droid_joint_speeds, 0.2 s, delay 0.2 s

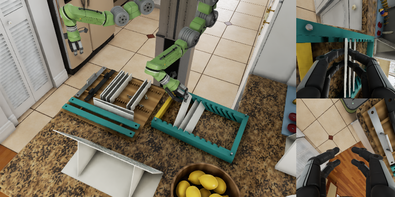R joints 36 -11 74 50 61 -149 -33, 433 -448 135, 0 0 -100, 53 85 0, 29, tips 18 -23 147, 18 23 147, -18 23 147, -18 -22 146. L joints -16 -19 74 33 82 140 45, 434 265 65, -16 72 -67, 7 69 72, 2, tips 18 10 147, 18 -8 147, -18 -8 147, -18 10 147. Torso joints 847. Base. Camera 1399 477 1053, -63 -28 -72, -44 90 3

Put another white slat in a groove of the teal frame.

[0.00, 0.00, 0.00, 0.00, 0.00, 0.00, 0.00, 0.77, 0.000, 0.000, 0.000, 0.000, 0.000, 0.000, 0.000, 0.000, 0.000, 0.000, 0.000, 0.000, -0.05, -0.11, 0.10, 0.08, -0.01, 0.04, -0.01, 1.00, 0.000, 0.000, 0.000, 0.000, 0.000, 0.000, 0.000, 0.000, 0.000, 0.000, 0.000, 0.000, 0.000, 0.000, 0.000, 0.00]
